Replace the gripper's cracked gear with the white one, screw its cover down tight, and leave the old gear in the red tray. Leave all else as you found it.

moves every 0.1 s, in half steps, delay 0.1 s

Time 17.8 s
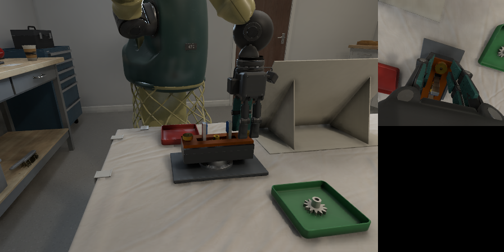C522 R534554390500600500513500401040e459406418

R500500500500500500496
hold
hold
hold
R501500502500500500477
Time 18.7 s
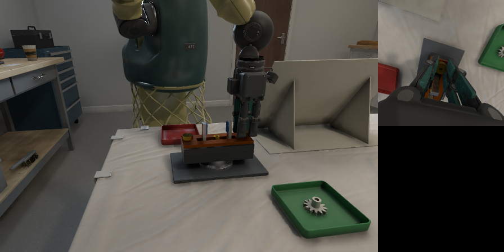C522 R534554390500600500513500401021e459406418

R500500500500478500500
R500500500500460500490e478516486
R500500500500444500500e466524480
R498500501500436500500
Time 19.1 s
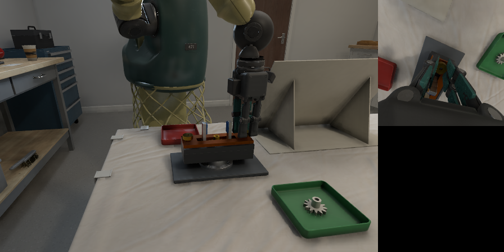C522 R534554390500600500535500406021e455409415

R498500501500432500500e464526476
R500500500500432500500
R500500500500432500500e465530478
R500500500500432500500
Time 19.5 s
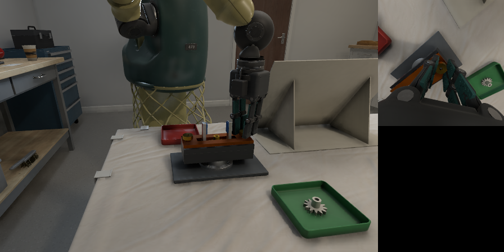C522 R534554390500600500572500431020e450413412

R500502500502432499500
R500500500502432499500e470530482
R498500501500432500500
R498500501500440500500e475526486
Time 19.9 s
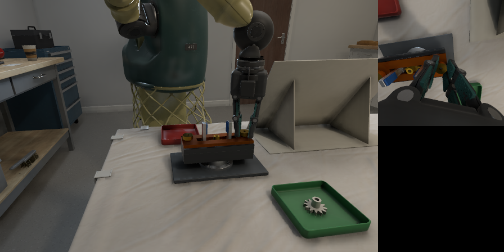C522 R534554390500600500598500483020e442420408

R500500500500454500500
R500500500500470500500
hold
hold
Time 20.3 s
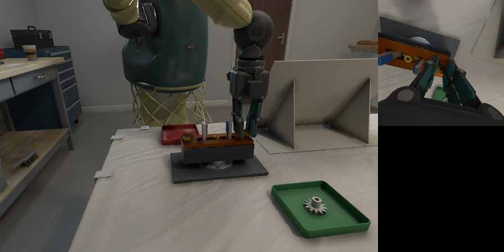C522 R534554390500600500599500513020e440423406

hold
R500500500500482500500
R500500500500458500500e486518490
R500500500500436500500
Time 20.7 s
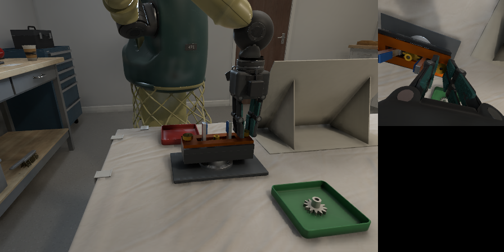C522 R534554390500600500597500523020e438425405

R500500500500420500500e478528486
R500500500500414500500
R500500500500412500500e476532487
R500500500500412500500
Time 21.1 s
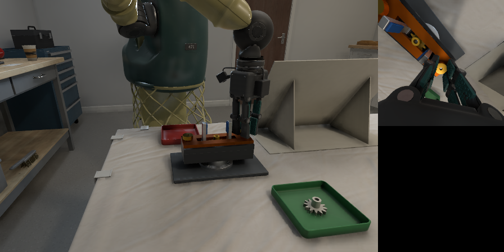C522 R534554390500600500573500569020e435429403

R500500500500412500500
R500500500500412500500e483526490
R500500500500410500500
R498500501500410500500e485524493
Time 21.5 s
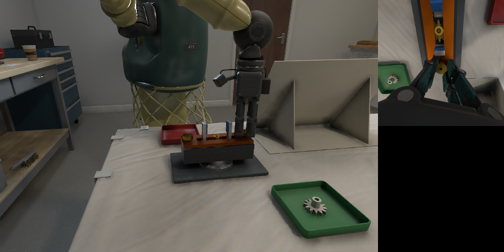C522 R534554390500600500513500599020e431435401

R498500501500412500500
R498500501500412500500e488522494
R498500501500412500500
R498500501500412500500e488520494
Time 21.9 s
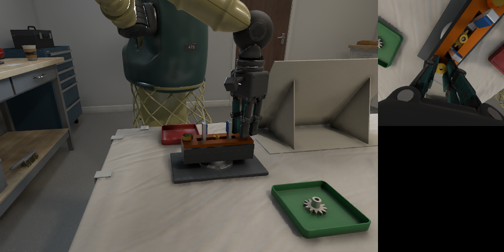C522 R534554390500600500447500585020e428440399

R498498501500412500500
R498498501500410500500e492518496
R500498503500410500500e489520495
R501498502500412500500
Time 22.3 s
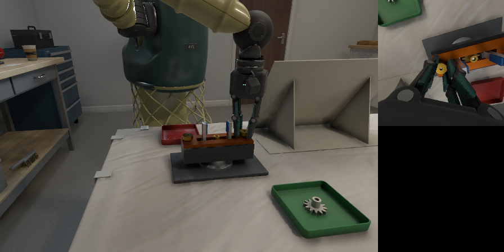C522 R534554389500600500403500524020e425445398

R500498500500412500500e495516496
R500496500500410500500
R498496501500410500500e493514497
R500496500500412500500
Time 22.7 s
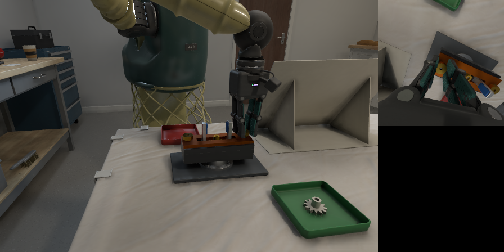C522 R534554389500600500406500465020e424447397

R500496500500416500500e493514497
R500496500500430500500
R500496500500450500500
R500496500500474500500
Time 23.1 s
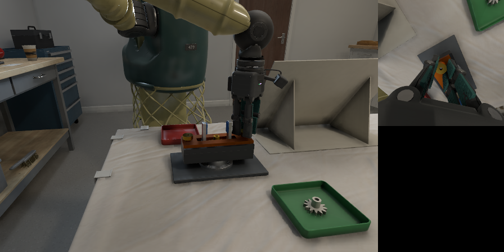C522 R534554390500600500448500415020e423450397

R500496500500492500500
hold
hold
R500496500500500500514
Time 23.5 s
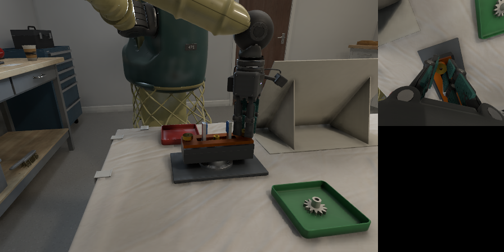C522 R534554390500600500454500411020e423450397

R500496500500500500507
hold
hold
hold
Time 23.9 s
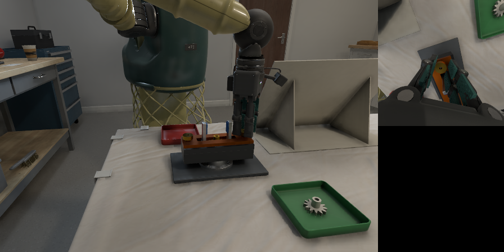C522 R534553389500600500455500411028e423450397

hold
R501500502500512500500e499504498
R501500502500532500500
R500502500500558500500e501492502
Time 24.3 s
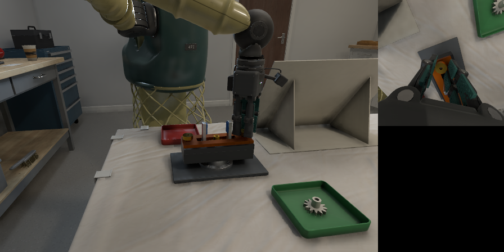C522 R534553390500600500448500414028e423450397

R501500502498582501500e504490502
R501498502498596501500
R501498502500600500500e508482504
R501498502500600500500
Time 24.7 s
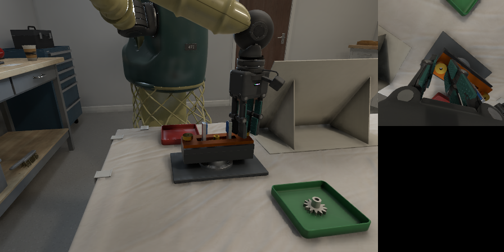C522 R534554389500600500407500462028e424448397

R500500500500598500500e505484504
R500500500500600500500
R500498500500600500500e508484504
R501498502500600500500
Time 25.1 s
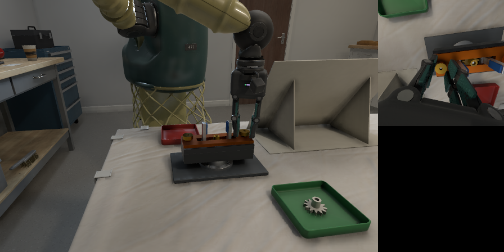C522 R534554389500600500407500537028e426444398

R501500502500600500500e511482505
R501498502500600500500
R500500500500600500500e512480506
R500500500500598500500
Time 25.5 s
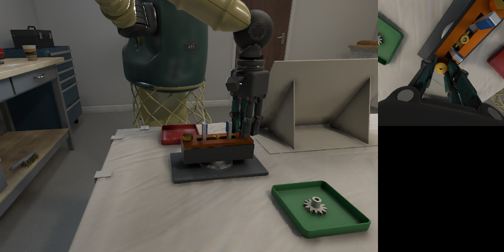C522 R534553390500600500459500591028e428439399

R500500500500600500500e515478507
R500498500500600500500
R498500501501600502500e516476509
R501500502501600502500
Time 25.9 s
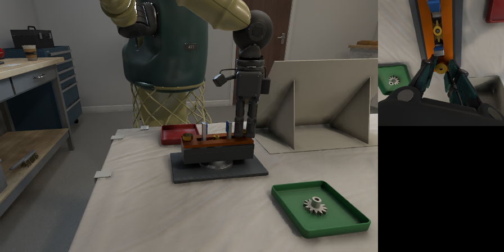C522 R534554390500600500534500594028e431434401

R501500502500600500500e520472511
R500498500500600500500
R500498500500598500500e522470514
R501500502500598500500e525472514
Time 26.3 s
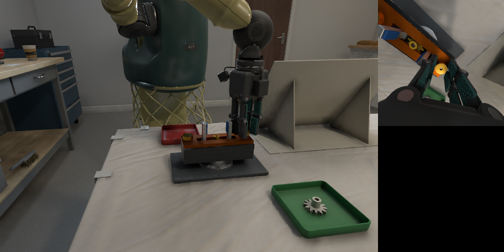C522 R534554390500600500593500536028e437426404

R502500499500600500500
R500498500500600500500e533464519
R501498502500600500500e533466519
R501500502500600500500e538464522
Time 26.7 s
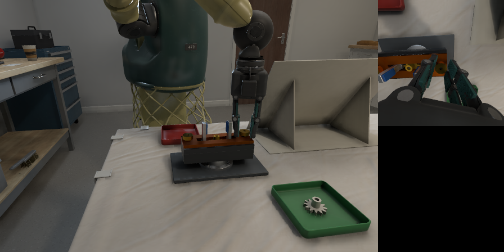C522 R534554390500600500595500470028e442420408

R500500500500600500500e542464525
R500498500501600502500
R498498501501600502500e548462530
R500500500498588501500
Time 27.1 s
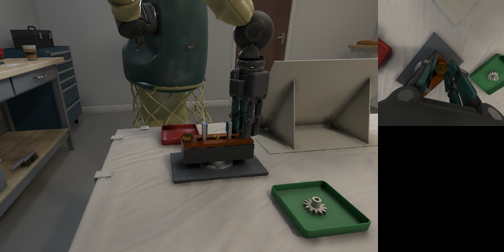C522 R534554390500600501538500408028e454410415

R500500500500566500500e553466534
R501498502500542500500
hold
R500500500500504500500
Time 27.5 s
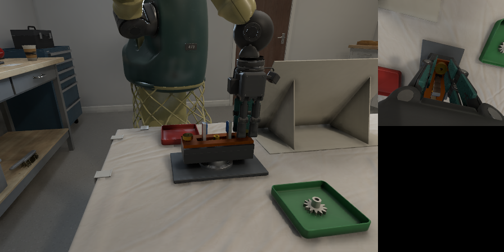C522 R534554390500600500505500400028e461405420

hold
hold
R501498502498498501485
hold
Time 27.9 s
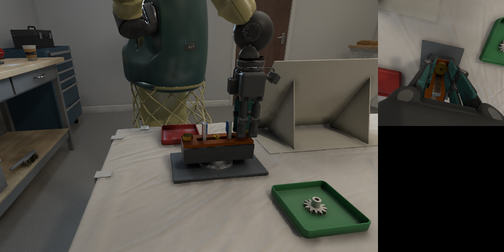C522 R534554390500600500504500400027e462405420

R500500500500500500500
hold
R500500500500488500500
R500500500500468500500
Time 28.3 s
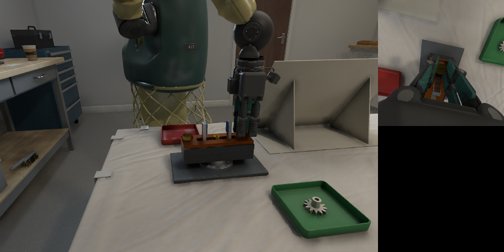C522 R534554390500600500506500400021e462405420

R501500502500444500500
R501498502500420500500e453528472
R501498502502404499500
R500498500502400499500e443542464
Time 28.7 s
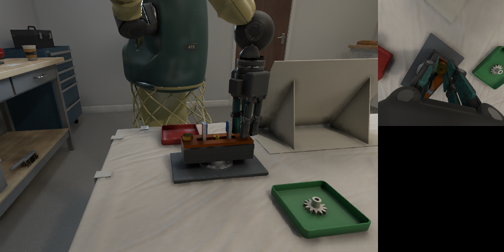C522 R534554390499600500561500421021e454410415

R500498500502400499500
R501498502502400499500e452542470
R501498502500402500500
R501498502500402500500e460540477
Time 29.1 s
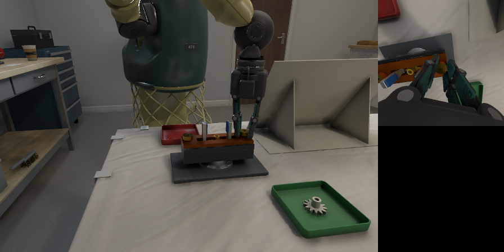C522 R534554390500600500597500476021e446417410

R500498500502400499500
R500498500502400499500e463538479
R500498500500400500500
R500498500500400500500e472534485
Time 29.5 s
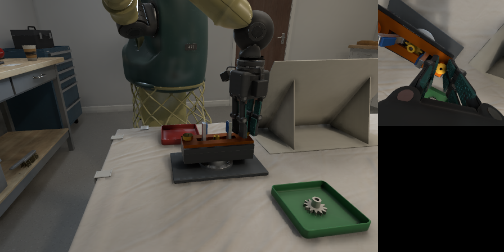C522 R534554390500600500581500558021e437426404

R500498500500400500500
R500496500500402500500e476530487
R500496500500400500500
R500496500500400500500e479528490
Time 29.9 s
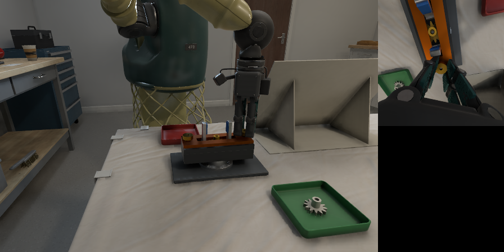C522 R534554390500600500528500596021e433432402

R500496500500400500500
R500496500502400499500e483524493
R500496500500400500500e481526491
R500496500500400500500
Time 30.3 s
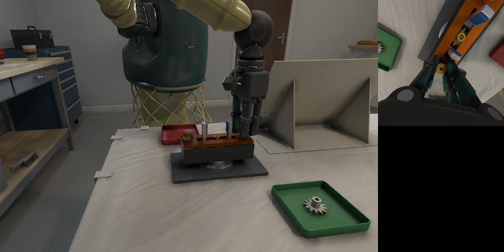C522 R534554390500600500445500583021e428439399

R500496500500402500500e487518495
R500494500500402500500
R500494500500400500500e485516496
R500494500500400500500
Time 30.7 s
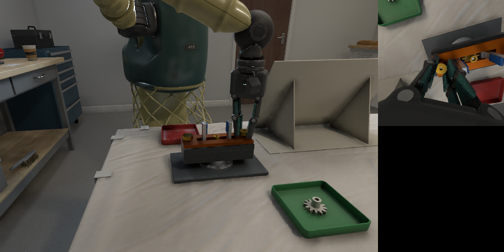C522 R534554390500600500405500531021e427442399

R500494500500400500500e489520495
R500494500500400500500
R500494500500400500500e490514497
R500492500500400500500
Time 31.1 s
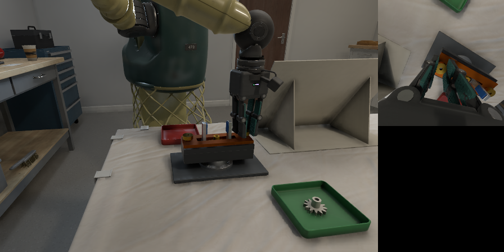C522 R534554390500600500410500456021e425447397

R500492500500412500500e489512498
R500494500500432500500
R500494500500456500500
hold
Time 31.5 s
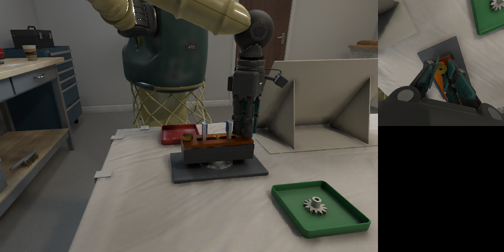C522 R534554390500600500450500413021e423450397

R500494500500496500500
hold
hold
R498494501500502500514
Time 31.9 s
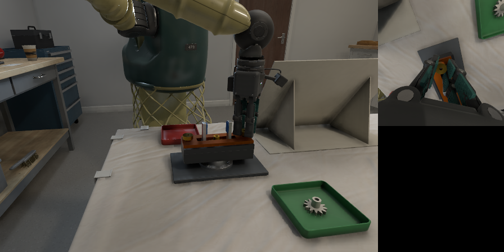C522 R534554390500600500455500411021e423450397

R500494500500502500507
hold
R500500503
hold
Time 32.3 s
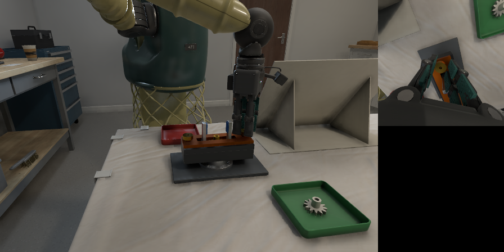C522 R534553389500600500454500411028e423449397

hold
R500500500500512500500
R502500499500532500500
R503500500500556500500e503496500
R501500502500582500500
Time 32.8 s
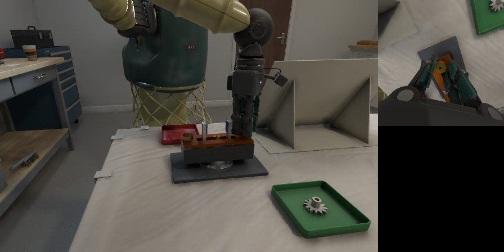C522 R534553389500600500444500417028e423449397

R498500501500596500500e507488503
R500498500500600500500
R501500502500600500500e508484504
R501500502498598501500e510486503
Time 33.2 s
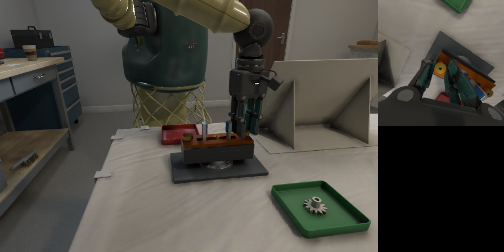C522 R534553389500600500402500481028e425445398

R500500500500598500500
R500498500500600500500e511480505
R501498502500600500500
R501500502500600500500e512480506
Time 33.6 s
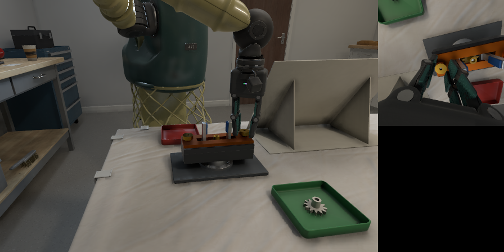C522 R534553389500600500411500546028e426442399

R501500502500600500500e512480506
R500500500500600500500e512480506
R500498500500600500500
R501498502500600500500e516476509
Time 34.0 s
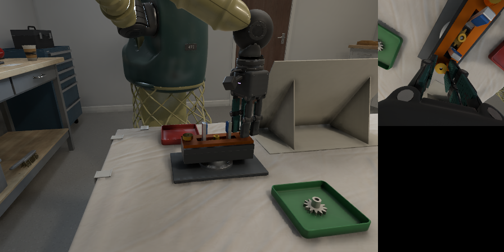C522 R534553389500600500468500595028e429437400

R501500502501598502500
R503500500500598500500e519476509
R501498502500600500500
R500500503500600500500e522472511
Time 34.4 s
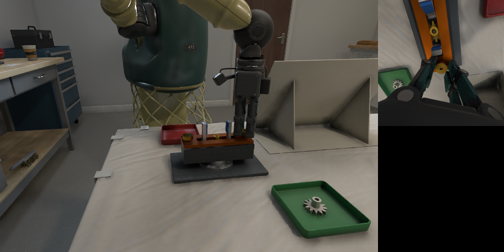C522 R534553389500600500542500591028e433432402

R500498500500600500500
R500500500500600500500e525470514
R499498498500600500500
R500500500501600502500e529468517
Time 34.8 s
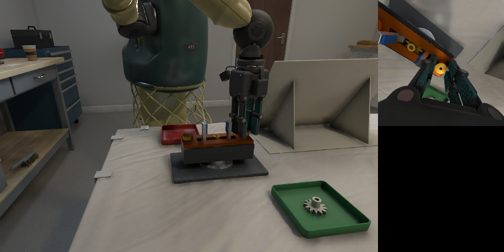C522 R534553390500600500593500536028e438425405

R501498502500600500500
R500500500500598500500e537464521
R500498500500598500500e537468521
R500500500500600500500
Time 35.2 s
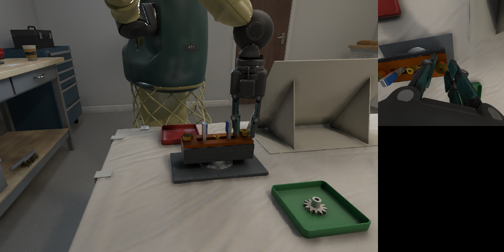C522 R534553390500600500592500461028e445417410

R500500500500600500500e548462530
R501498502500600500500
R501500502500588500500e548468530
R500500500500568500500e552470532
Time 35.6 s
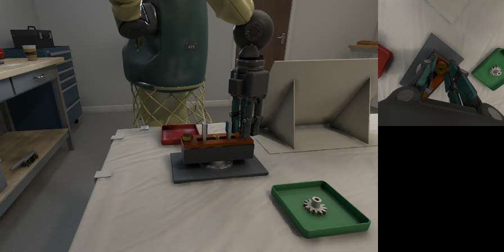C522 R534554390500600500538500408028e456408416

R498500501500542500500e548474530
R501498502498516501500
hold
R499500498500500500500
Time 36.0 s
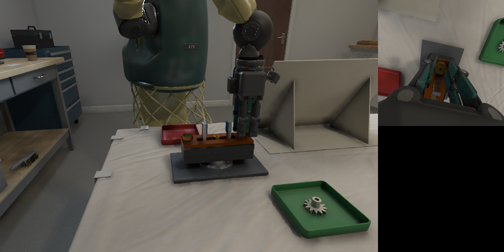C522 R534554390500600500505500400028e465403422

hold
R501500502500500500485
hold
hold
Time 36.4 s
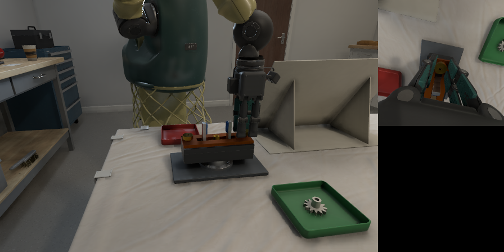C522 R534554390500600500504500400023e465403422

R500500500
R500500500500488500500
R500500500500468500500
R500498500500442500500e464520476
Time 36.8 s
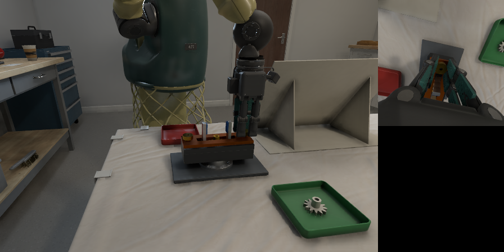C522 R534554390500600500508500400022e464403422

R500498500500418500500
R500498500500406500500e443538464
R500498500501402502500
R500498500503400500500e447542466
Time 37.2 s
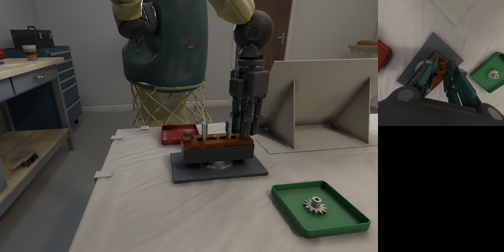C522 R534554390500600499561499421022e455409416

R500498500502400499500
R500498500500400500500e453540472
R500498500500402500500
R500498500502400499500e462538478
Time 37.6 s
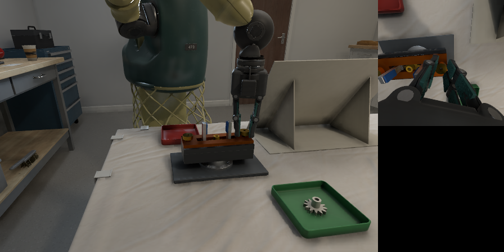C522 R534554390500600500599500485022e445418409

R500498500502400499500e463538479
R500498500500400500500e467538481
R500498500500400500500
R501496502502402499500e472534485
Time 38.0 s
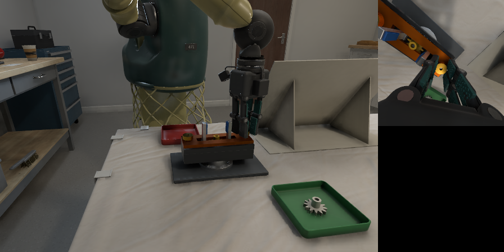C522 R534554390500600500575500566022e436427404

R501496502500400500500
R500496500500400500500e478530489
R500496500502400499500
R500496500502400499500e479528490
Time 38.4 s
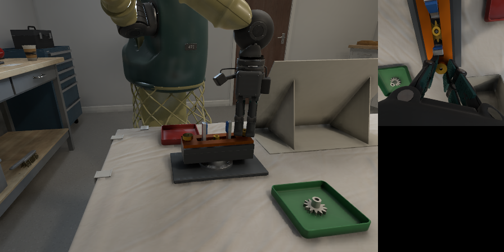C522 R534553390500600500509500600022e431434401

R500496500500400500500
R500496500500400500500e484524491
R501496502500400500500
R501496502500400500500e485524493
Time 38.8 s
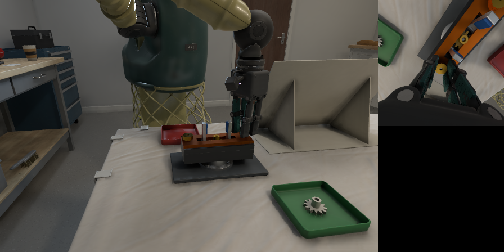C522 R534553389500600500445500583022e429438400

R500496500500402500500
R500494500500400500500e487520495
R501494502500400500500
R500494500500400500500e489518495
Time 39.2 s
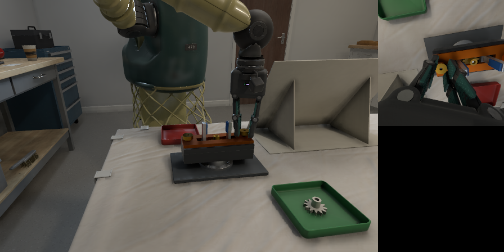C522 R534553389500600500401500512022e425444398

R500494500500400500500
R500494500500400500500e490516497
R500492500500402500500
R500492500500412500500e493514497
